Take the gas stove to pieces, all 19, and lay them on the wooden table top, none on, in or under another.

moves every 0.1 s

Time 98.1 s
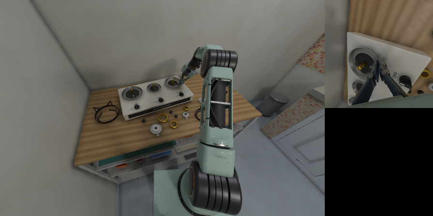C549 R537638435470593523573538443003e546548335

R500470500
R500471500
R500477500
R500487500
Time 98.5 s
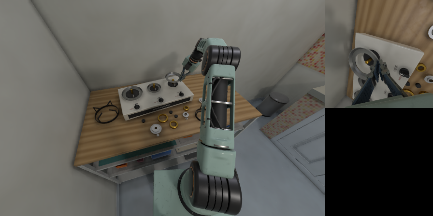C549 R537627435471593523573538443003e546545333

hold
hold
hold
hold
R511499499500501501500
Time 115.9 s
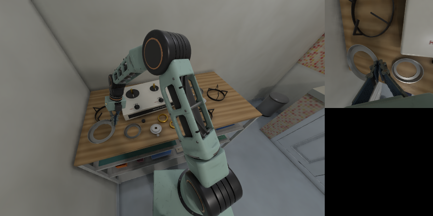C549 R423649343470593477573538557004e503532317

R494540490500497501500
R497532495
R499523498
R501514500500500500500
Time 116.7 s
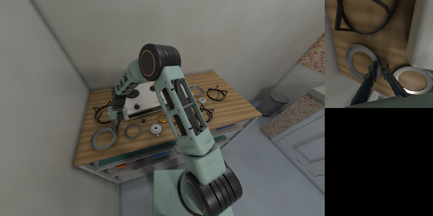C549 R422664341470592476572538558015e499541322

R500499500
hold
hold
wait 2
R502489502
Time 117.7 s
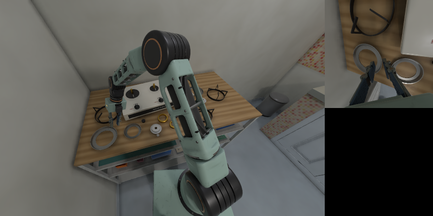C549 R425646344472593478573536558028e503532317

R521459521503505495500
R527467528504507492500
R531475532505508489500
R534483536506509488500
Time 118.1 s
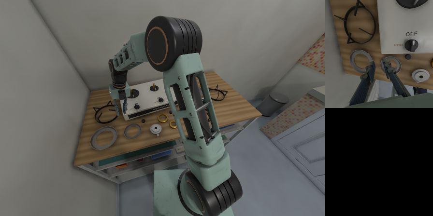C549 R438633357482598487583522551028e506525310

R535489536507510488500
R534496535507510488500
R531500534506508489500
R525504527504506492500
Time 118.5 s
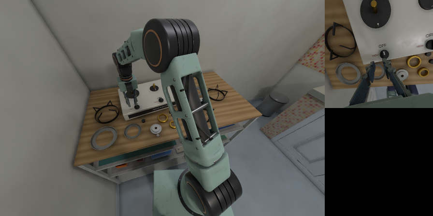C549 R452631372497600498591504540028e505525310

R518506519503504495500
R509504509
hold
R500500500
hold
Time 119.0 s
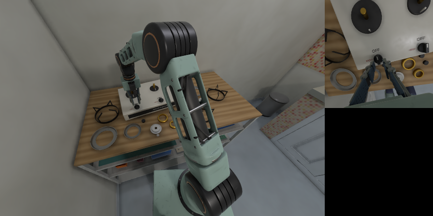C549 R455632375500600500592501538028e504527311

R500502500
R498508500
R497515500
R498516500
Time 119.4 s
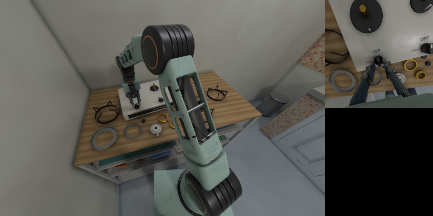C549 R455637375500600500592500538028e503528312

R499512500501500500500
R500508500
R500505500
hold
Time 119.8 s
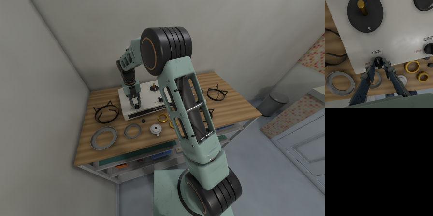C549 R455640375500600500592500538028e502529313

hold
R500500500500500500481
hold
hold
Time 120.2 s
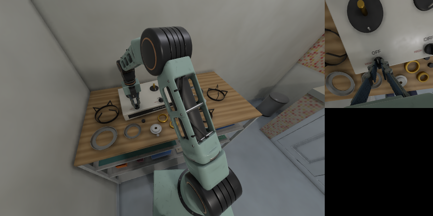C549 R455640375500600500592500538012e502529313

hold
R499499500
R499494500
R499489500
R500484500
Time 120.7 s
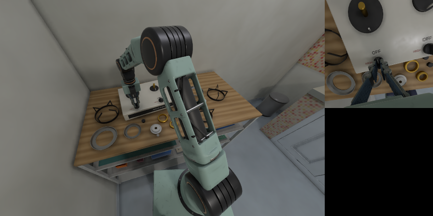C549 R454638375500600500592500538011e503529312

R500486500
R500491500
hold
hold
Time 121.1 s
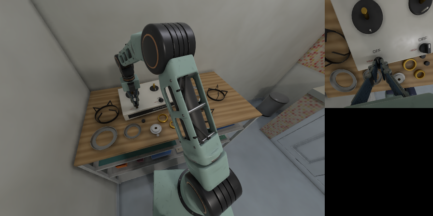C549 R454634375500600500592500538011e503527311

hold
R509496496500501500500
R519493491500502500500
R529496487500503500500
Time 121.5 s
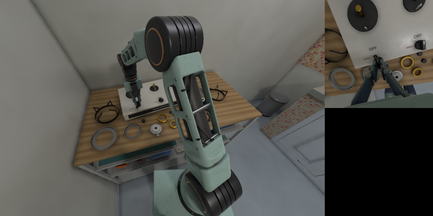C549 R460632373500600501593500536011e506524309

R535504484499504500500
R537514483499504500500
R535523485500504500500
R528533488500503499500
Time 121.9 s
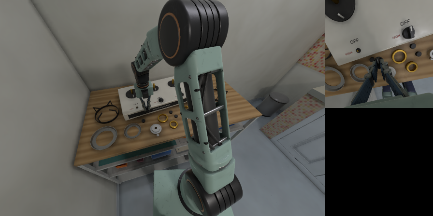C549 R475640366499600501595500531011e513519304

R520539491
R512541494499501500500
R507538497
R503529499
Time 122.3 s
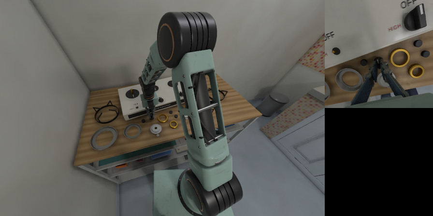C549 R480657364500600499596501529011e512523310

R500521500
R499514500
R500509500501500500517
R500503500
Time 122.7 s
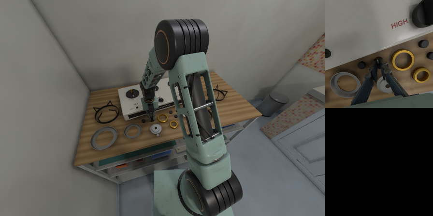C549 R480662364500600500596500530015e510526313

R500500500
hold
hold
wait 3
R501489500
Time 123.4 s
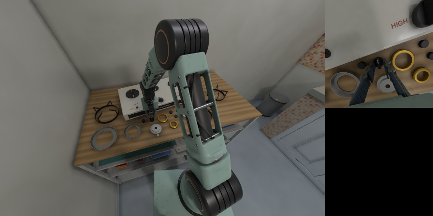C549 R480662364500600500596500529029e510526313

R501477502
R504467507
R508461513500499500500
R511458519499498500500
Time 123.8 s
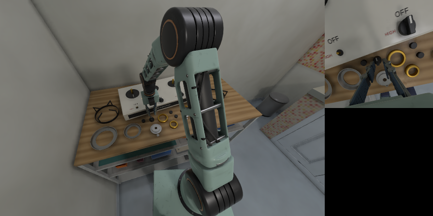C549 R482648367499600501595500530029e514521308

R514460523499498499500
R516466529500497499500
R519474534500496500500
R521486536499497500500
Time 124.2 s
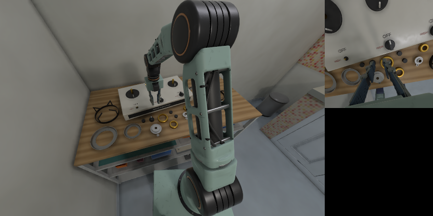C549 R489633379500600500594500534029e519520308

R521496536500497500500
R517503529500497500500
R512504520
R506503510
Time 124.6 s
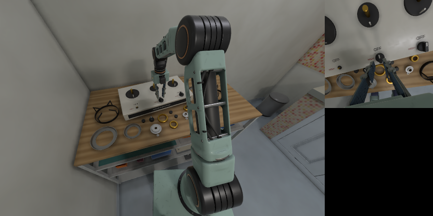C549 R497633392500600499593501538029e521526316

hold
hold
hold
R499507501
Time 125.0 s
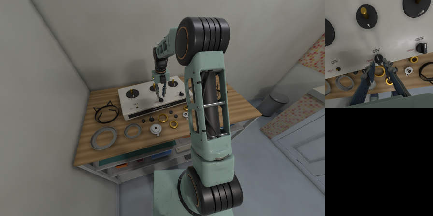C549 R497633393500600500593500538029e522526317

R499514501
R500515500
R500511500
R500507500
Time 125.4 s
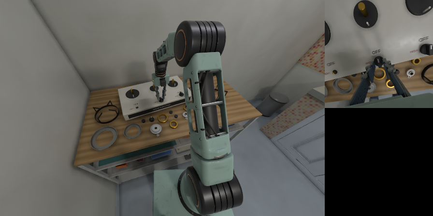C549 R497639393500600500593500538029e521528319

R500505500
hold
hold
R500500500500499500481
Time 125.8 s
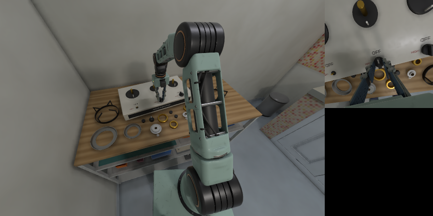C549 R497640393500600500593500538029e521528319

hold
hold
hold
hold
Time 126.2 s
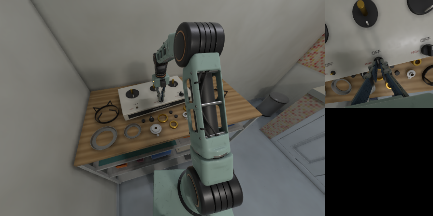C549 R497640393500600500592500538012e521528319

hold
R499499500500500500497
R499495500
R499489500
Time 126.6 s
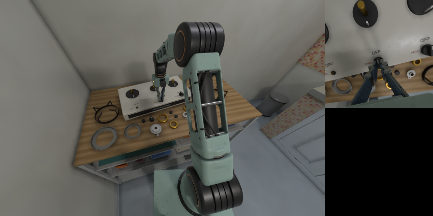C549 R497639393500600500592500538011e521528319

R500483500
R500485500
R501491500
hold
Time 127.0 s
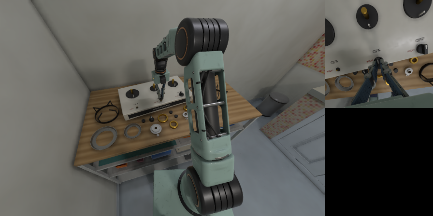C549 R497634393500600500592500538011e521526317

hold
hold
R510497497500502500500
R522494494500503500500
R535495491500505500500
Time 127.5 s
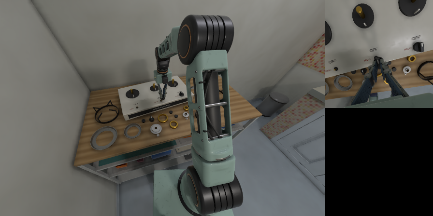C549 R502632392500600500593500536011e523524315

R543501490500507500500
R546510489500507500500
R545519489500507500500
R539530491500506500500
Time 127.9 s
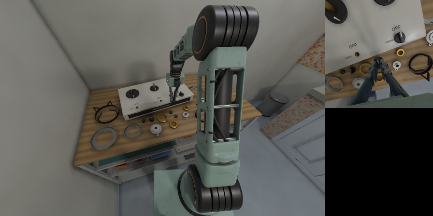C549 R521636387500600500597500526011e530521312

R531539493500504500500
R519542495499502500500
R510541497
R504534499500501499500
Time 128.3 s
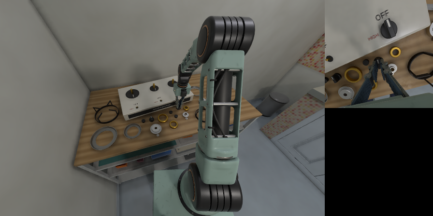C549 R531654385499600499598501522011e534527319

R502525500
R500515500
R500509500501500500517
hold
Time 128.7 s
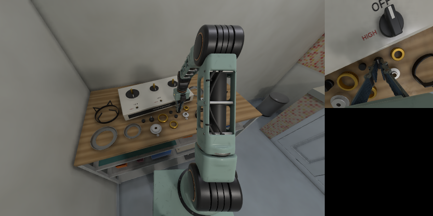C549 R531662385500600500598500521013e534530322

R500500500
hold
hold
hold
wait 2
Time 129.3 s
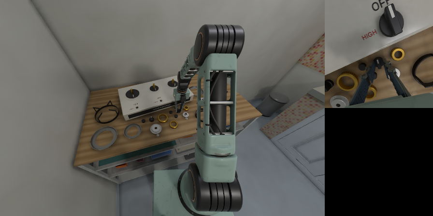C549 R531662385500600500598500521029e534530322

R500489500
R500478501
R501469505500499500500
R502464510500498500500
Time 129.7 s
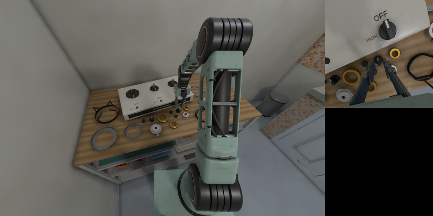C549 R531651387500600501597500522029e534527318

R504461515500497500500
R505460518500496500500
R505465522499495500500
R506471527499494500500
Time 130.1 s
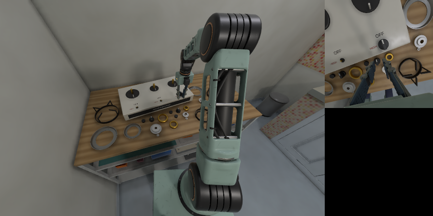C549 R533635395500600500596500529029e535524316

R507484530500494500500
R508494531500494500500
R507502527500494500500
R505505520500496500500
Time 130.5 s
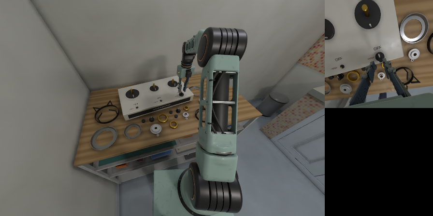C549 R536632407500600500593500537029e537532324

R502503510
R500501503
hold
hold
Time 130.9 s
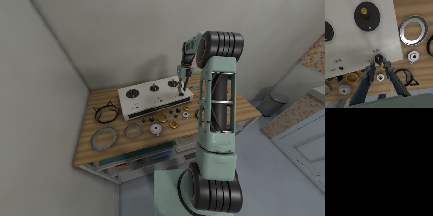C549 R537633409500600500593500538029e538534326

R500508501
R500515501
R500515500
R500511499
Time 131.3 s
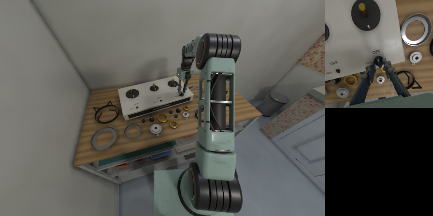C549 R537638409500600500593500538028e538536327

R500507500
R500505500
hold
hold
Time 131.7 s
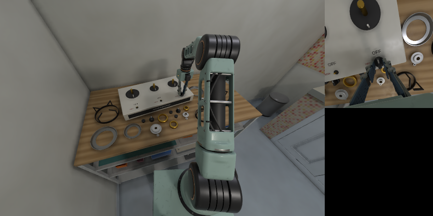C549 R537640409500600500593500538028e538536328

R500500500500500500481
hold
hold
hold
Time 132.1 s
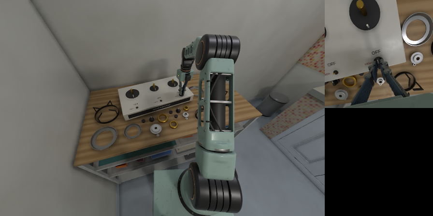C549 R537640409500600500593500538012e538537328

R499499500
R499494500
R499489500500500500497
R499483500
R500485500
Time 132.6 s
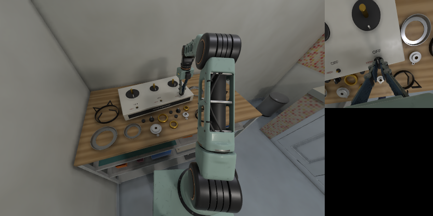C549 R537636409500600500593500538011e538535327

R501491500
hold
hold
hold
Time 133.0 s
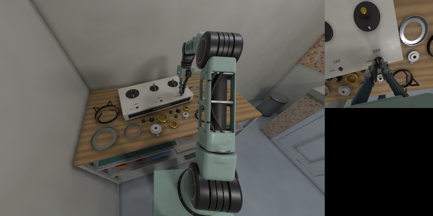C549 R537634409500600500593500538011e538535326

R509496496500501500500
R519493492500502500500
R529496488500504500500
R536504485500505500500
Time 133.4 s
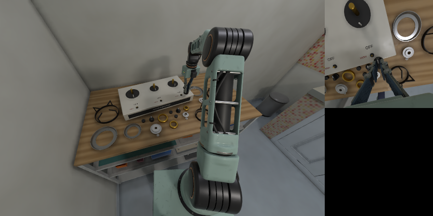C549 R546632405500600500594500534011e541532323

R538514484500506500500
R536523485500506500500
R528533488500504500500
R521540491500503500500
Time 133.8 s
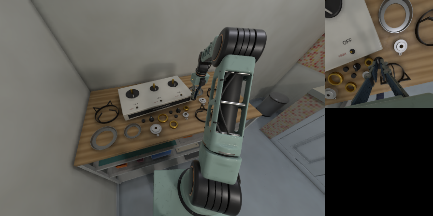C549 R560644399500600500596500527011e547532322

R513540495
R506538498
R502530499
R501521499
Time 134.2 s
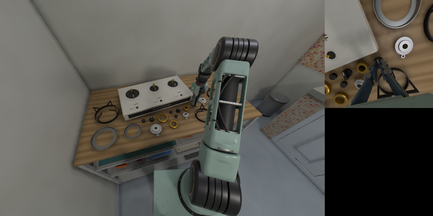C549 R563659398500600500597500526011e550538327

R501514499
R500509500500500500517
hold
R500500500
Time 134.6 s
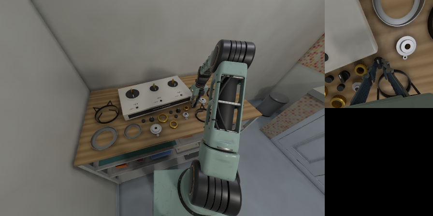C549 R563662398500600500597500526026e550540329

hold
R500499500
hold
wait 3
R500488500
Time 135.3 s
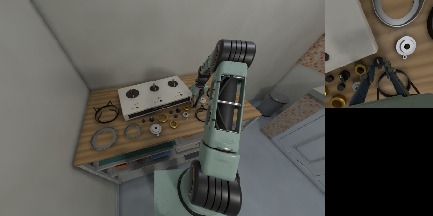C549 R563661398500600500597500526028e550540328

R500474500
R500461500
R500454500500500500540
R500448500500500500540
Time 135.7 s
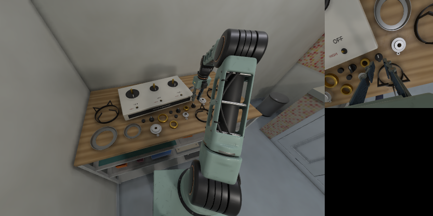C549 R563643398500600501597500526036e549533323

R500447500500500500540
R500447500499500500540
R500447500499500500540
R500449500500500500540
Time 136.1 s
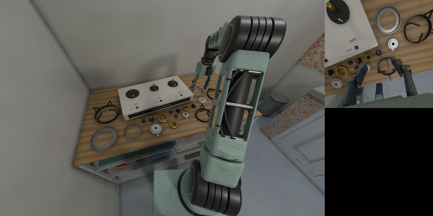C549 R563620398500600501597500526091e547526316

R500452500500500500540
R500463500499500500540
R500475500
R500488500
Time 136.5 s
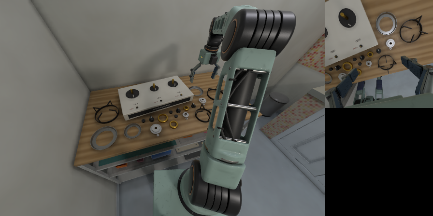C549 R563605398500600500597500526138e546523312

R500496500
hold
hold
hold
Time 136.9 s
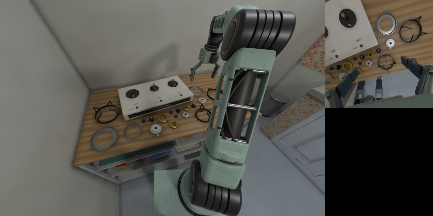C549 R563605398500600500597500526138e546523312

hold
hold
hold
hold
